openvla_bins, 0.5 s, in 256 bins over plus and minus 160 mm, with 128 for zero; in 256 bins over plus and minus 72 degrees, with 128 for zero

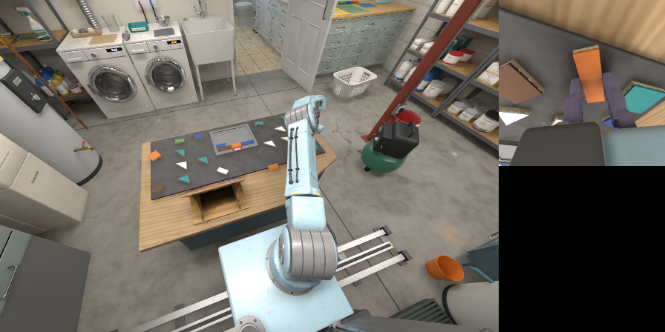R 324 -185 1034, 1 60 80, 75 52 -40, 24. Base. Camera 743, 0 -60 -80

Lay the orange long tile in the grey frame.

117 118 115 128 122 122 64 128 128 128
